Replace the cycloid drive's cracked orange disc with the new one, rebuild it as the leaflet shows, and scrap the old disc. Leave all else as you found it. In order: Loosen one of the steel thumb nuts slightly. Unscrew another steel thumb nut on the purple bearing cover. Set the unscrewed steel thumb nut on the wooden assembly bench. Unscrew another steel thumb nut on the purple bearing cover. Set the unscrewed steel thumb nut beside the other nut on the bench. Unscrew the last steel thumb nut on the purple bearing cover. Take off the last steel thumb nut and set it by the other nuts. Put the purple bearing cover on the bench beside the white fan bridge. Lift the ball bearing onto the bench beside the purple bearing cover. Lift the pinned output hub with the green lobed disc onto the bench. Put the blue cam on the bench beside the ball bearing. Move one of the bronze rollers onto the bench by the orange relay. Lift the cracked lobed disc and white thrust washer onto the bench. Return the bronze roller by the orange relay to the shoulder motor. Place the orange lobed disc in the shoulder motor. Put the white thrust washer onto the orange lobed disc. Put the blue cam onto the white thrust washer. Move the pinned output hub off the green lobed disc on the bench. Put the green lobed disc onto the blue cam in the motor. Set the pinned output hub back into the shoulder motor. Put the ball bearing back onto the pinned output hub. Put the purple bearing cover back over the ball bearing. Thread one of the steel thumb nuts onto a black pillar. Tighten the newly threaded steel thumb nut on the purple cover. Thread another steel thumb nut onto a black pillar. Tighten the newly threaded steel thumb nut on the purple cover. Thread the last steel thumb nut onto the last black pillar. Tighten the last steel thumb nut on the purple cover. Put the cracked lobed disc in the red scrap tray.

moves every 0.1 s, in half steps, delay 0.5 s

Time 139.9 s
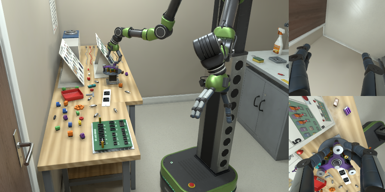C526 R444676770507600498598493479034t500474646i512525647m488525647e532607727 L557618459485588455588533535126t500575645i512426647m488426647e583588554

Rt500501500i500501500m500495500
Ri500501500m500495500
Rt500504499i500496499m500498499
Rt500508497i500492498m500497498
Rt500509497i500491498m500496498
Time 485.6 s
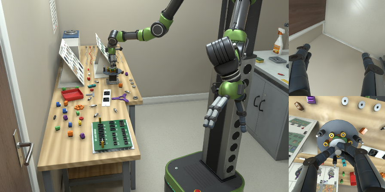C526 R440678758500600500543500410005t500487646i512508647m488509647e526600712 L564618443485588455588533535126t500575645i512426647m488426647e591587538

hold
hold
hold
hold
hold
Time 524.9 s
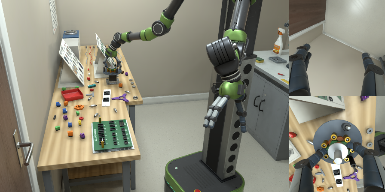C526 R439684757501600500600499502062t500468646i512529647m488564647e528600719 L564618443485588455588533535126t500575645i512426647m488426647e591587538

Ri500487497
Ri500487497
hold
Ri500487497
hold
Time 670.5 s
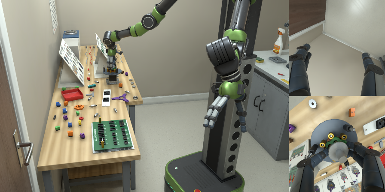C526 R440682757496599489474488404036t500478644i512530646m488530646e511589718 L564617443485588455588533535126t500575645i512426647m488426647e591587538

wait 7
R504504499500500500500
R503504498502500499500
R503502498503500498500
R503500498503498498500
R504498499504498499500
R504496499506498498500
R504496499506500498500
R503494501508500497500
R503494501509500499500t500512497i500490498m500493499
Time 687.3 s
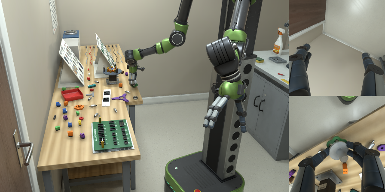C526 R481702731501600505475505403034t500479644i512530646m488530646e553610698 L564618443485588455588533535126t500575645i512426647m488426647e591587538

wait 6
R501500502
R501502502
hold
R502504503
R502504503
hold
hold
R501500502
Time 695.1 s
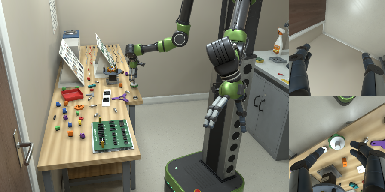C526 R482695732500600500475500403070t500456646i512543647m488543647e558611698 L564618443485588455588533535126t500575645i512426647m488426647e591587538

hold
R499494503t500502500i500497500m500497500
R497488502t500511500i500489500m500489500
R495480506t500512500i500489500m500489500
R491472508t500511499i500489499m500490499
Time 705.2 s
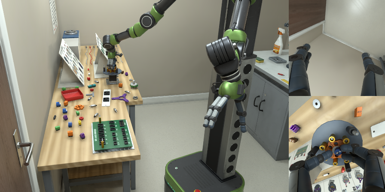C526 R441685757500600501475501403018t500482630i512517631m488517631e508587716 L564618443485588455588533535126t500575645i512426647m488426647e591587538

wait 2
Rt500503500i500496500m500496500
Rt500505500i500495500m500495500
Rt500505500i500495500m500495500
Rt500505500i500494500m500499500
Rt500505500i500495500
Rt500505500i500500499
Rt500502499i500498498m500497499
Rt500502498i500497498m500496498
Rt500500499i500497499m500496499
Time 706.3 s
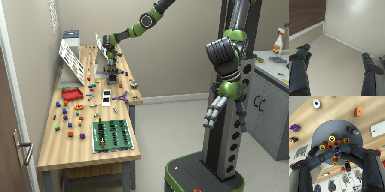C526 R440686757500600501475500403011t500486630i512513631m488514631e508587716 L564618443485588455588533535126t500575645i512426647m488426647e591587538

Rm500497499
hold
Rt500501499
Rt500502499m500497499
hold
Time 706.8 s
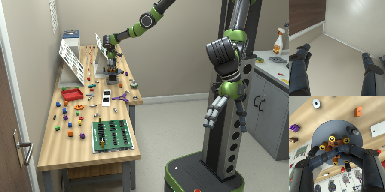C526 R440686757500600500475500403004t500490629i512510631m488513631e508587716 L564618443485588455588533535126t500575645i512426647m488426647e591587538

hold
Ri500497498m500496498
hold
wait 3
R503496501
R503494501
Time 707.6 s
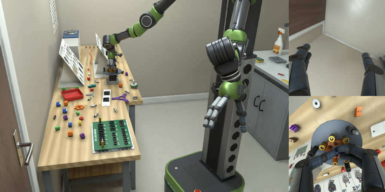C526 R440686757500600500475500403004t500490629i512510631m488513631e508587716 L564618443485588455588533535126t500575645i512426647m488426647e591587538

R503492501
R503490501i500498499
R503490501t500501499m500497499
R502490499
R502490499
R503492501
R503492501t500502499
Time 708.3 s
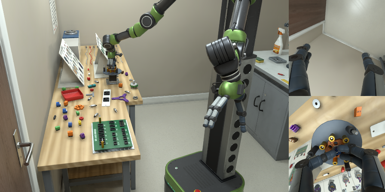C526 R440685757500600500475500403004t500490629i512510631m488513631e508587716 L564618443485588455588533535126t500575645i512426647m488426647e591587538

R503492501
R503492501
R501492502
hold
hold
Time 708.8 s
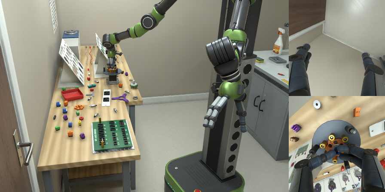C526 R440683757500600500475500403004t500489629i512509630m488512631e510589715 L564618443485588455588533535126t500575645i512426647m488426647e591587538

R503498501
hold
hold
hold
hold
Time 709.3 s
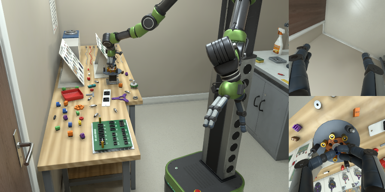C526 R440682757500600500475500403004t500489629i512509630m488512631e511590715 L564618443485588455588533535126t500575645i512426647m488426647e591587538

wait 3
R503494501
R503490501
R503482501
R501476502
R503470498
R507466493
R516472484
R523478474
R537490462
R545494452
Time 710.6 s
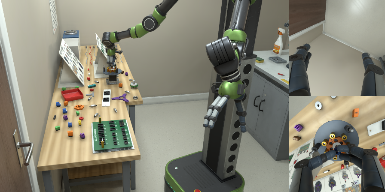C526 R440679757500600501475500403004t500489629i512509630m488512631e512591715 L564618443485588455588533535126t500575645i512426647m488426647e591587538

R550500446t500503498i500499500
R553500444
R553502444t500504498
R552502445i500498499m500497498
R549504444t500503498
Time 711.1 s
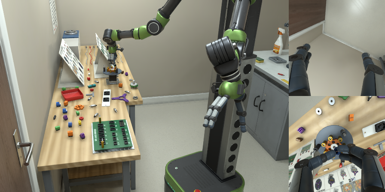C526 R444674752500600501475500403004t500489629i512509630m488512631e520597711 L564618443485588455588533535126t500575645i512426647m488426647e591587538

R547508445t500502499m500498499
R547516445i500499500
R550522449
R549530451
R549534454
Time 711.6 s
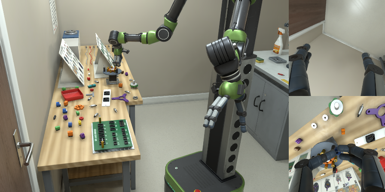C526 R455674740499600501475501403004t500490629i512509631m488512631e534605704 L564618443485588455588533535126t500575645i512426647m488426647e591587538

R547534455
R549534454
R549534454
R550534456
R548534457
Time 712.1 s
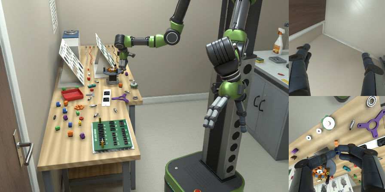C526 R465678727500600501475501403004t500490629i512509631m488512631e546609699 L564618443485588455588533535126t500575645i512426647m488426647e591587538

R545534459
R540534463
R536536468
R527538476
R520540484
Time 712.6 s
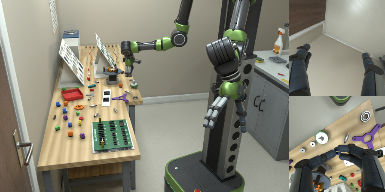C526 R476686716500600501475501403004t500490629i512509631m488512631e556611696 L564618443485588455588533535126t500575645i512426647m488426647e591587538

R512542492
R507542495
R503542501
R503538501
R502534503
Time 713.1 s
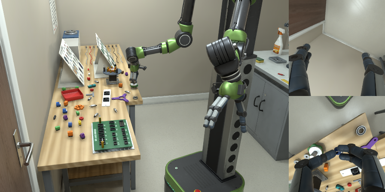C526 R484694708500600501475501403004t500490629i512509631m488512631e562611696 L564618443485588455588533535126t500575645i512426647m488426647e591587538

R502530503i500498499
R502526503
R502522503
R501518502
R501516502
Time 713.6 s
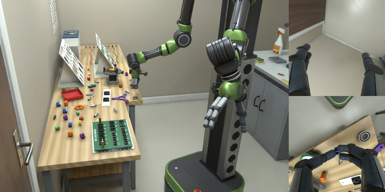C526 R486703707500600501475501403004t500490629i512509631m488512631e560611695 L564618443485588455588533535126t500575645i512426647m488426647e591587538

R501512502
R500508500
hold
hold
hold
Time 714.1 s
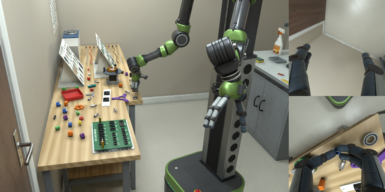C526 R486709707500600501475500403004t500490629i512509631m488512631e557611695 L564618443485588455588533535126t500575645i512426647m488426647e591587538

hold
hold
R502500503
R501502504
hold
R499500503
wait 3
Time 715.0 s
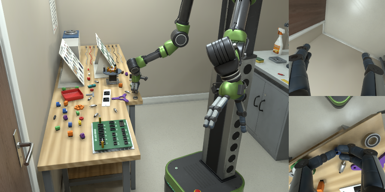C526 R486711706500600500475500403004t500490629i512509631m488512631e556611695 L564618443485588455588533535126t500575645i512426647m488426647e591587538

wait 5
R502500503
R502502503
hold
hold
hold
Rt500501500i500499499m500499499
Rt500500501i500499500m500499500
Rt500498500i500502500m500502500
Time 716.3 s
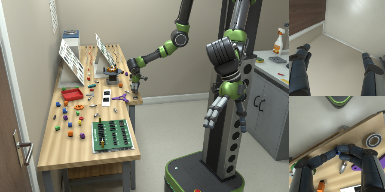C526 R486711707500600500475500403004t500490629i512509631m488512631e556611695 L564618443485588455588533535126t500575645i512426647m488426647e591587538

Rt500497499i500504500m500504500
Rt500495499i500507500m500506500
Rt500492500i500509500m500506500
hold
Ri500504500
hold
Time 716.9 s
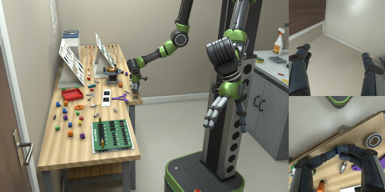C526 R486712707500600501475500403006t500489630i512510631m488512631e556611695 L564618443485588455588533535126t500575645i512426647m488426647e591587538

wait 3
R501498502
R501496502
R501490502
R501484502
R500476500
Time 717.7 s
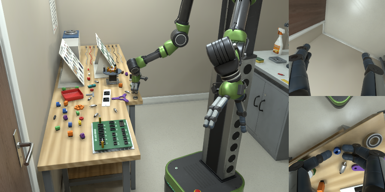C526 R486712707500600500475500403022t500480629i512519631m488519631e556611695 L564618443485588455588533535126t500575645i512426647m488426647e591587538

R500470500
R500466500
R499464503
R499466503
R498470501
R500476500
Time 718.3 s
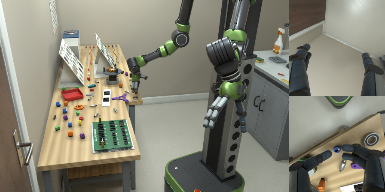C526 R486709707500600501475500403022t500480629i512519631m488519631e557611695 L564618443485588455588533535126t500575645i512426647m488426647e591587538

R501484502
R502490503
hold
hold
hold
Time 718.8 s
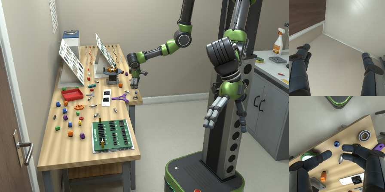C526 R486701707500600500475500403022t500480629i512519631m488519631e561611695 L564618443485588455588533535126t500575645i512426647m488426647e591587538

R501500502
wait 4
R499498503500504500500t500497500i500503500m500503500
R499498503498506501500t500488500i500511500m500512500
R498496504498512501500t500487501i500513501m500513501
R496496505498518501500
R492494506498526501500
R490494507498532501500
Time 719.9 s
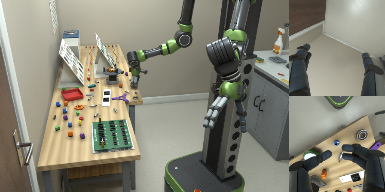C526 R486699707500600501475500403022t500480629i512519631m488519631e562611696 L564618443485588455588533535126t500575645i512426647m488426647e591587538

R487492506497538502500
R487492509497542502500
R487492509497544502500
R485492510497544502500
R487494509497546502500
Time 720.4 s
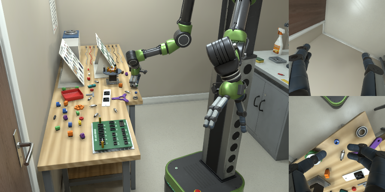C526 R485699707499600500464499407048t500467630i512532632m488532632e560611696 L564618443485588455588533535126t500575645i512426647m488426647e591587538

R485492510497546502500
R487492509498546501500
R487492509499544503500
R488492508497544502500
R488492508497546502500
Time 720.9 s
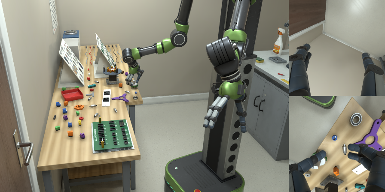C526 R482697708497600498437497423049t500467630i512532632m488532632e554610696 L564618443485588455588533535126t500575645i512426647m488426647e591587538

R486490507497546502500
R488492508497546502500
R488492511497544502500
R487492514499544503500
R484492516499544503500
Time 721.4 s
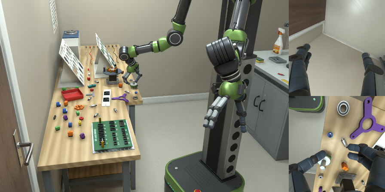C526 R479695710494600499414494450049t500467630i512532632m488532632e548609697 L564618443485588455588533535126t500575645i512426647m488426647e591587538

R485490517498546501500
R484490519498546501500
R484488519500546500500
R484490519500546500500
R484488519500544500500
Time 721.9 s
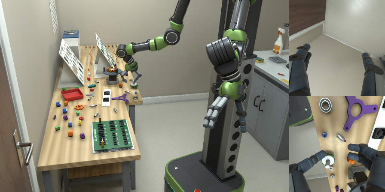C526 R475694712492600499402492483049t500467630i512532632m488532632e544608699 L564618443485588455588533535126t500575645i512426647m488426647e591587538

R484488519500544500500
R485488517501544502500
R484490519499546503500
R484490519499546503500
R484490519498546501500
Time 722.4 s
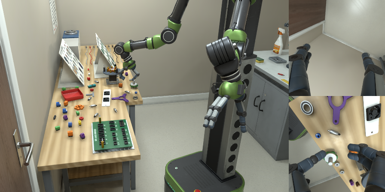C526 R472692715491600502402491515049t500467630i512532632m488532632e540607702 L564618443485588455588533535126t500575645i512426647m488426647e591587538

R485488520500546500500
R485484520500546500500
R485478520500544500500
R483470524498544501500
R481462528496544501500
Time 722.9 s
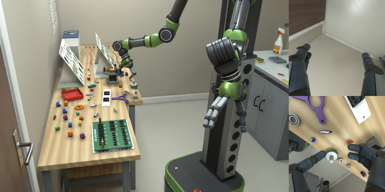C526 R468689720492599506415490551049t500467630i512532632m488532632e537606704 L564618443485588455588533535126t500575645i512426647m488426647e591587538

R478454532494546499500
R480452534496546498500
R481450535496544498500
R479450536496542498500
R474450543494534499500
